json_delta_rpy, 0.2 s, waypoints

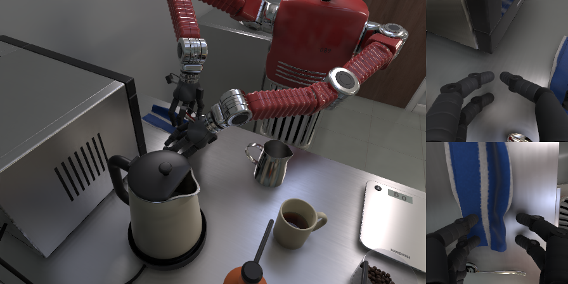R 568 -275 21, 17 -2 -99, -98 13 -17, 53, tips 18 -34 147, 18 35 146, -18 35 146, -18 -34 147. L 705 -239 28, 31 -66 -68, -92 -40 -3, 7, tips 18 11 146, 18 -12 146, -18 -12 147, -18 73 148. Camera 1174 105 609, -66 -30 -69, -45 89 4

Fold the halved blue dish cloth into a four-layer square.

{"right": {"position": {"x": 0.9, "y": 0.0, "z": 2.4}, "rotation": {"roll": 0.0, "pitch": -0.1, "yaw": 0.0}, "grip": 0.41, "thumb": {"thumb_x": 0.0, "thumb_y": 0.4, "thumb_z": 0.0}, "index": {"index_x": 0.0, "index_y": -0.5, "index_z": -0.1}, "middle": {"middle_x": 0.0, "middle_y": -2.0, "middle_z": 0.0}, "ring": {"ring_x": 0.0, "ring_y": 0.2, "ring_z": 0.1}}, "left": {"position": {"x": 1.9, "y": 0.1, "z": -2.8}, "rotation": {"roll": 0.4, "pitch": -0.7, "yaw": 0.2}, "thumb": {"thumb_x": 0.0, "thumb_y": -0.1, "thumb_z": 0.0}, "index": {"index_x": 0.0, "index_y": -0.6, "index_z": -0.1}, "middle": {"middle_x": 0.0, "middle_y": -0.4, "middle_z": 0.3}, "ring": {"ring_x": 0.0, "ring_y": -6.6, "ring_z": 2.4}}}
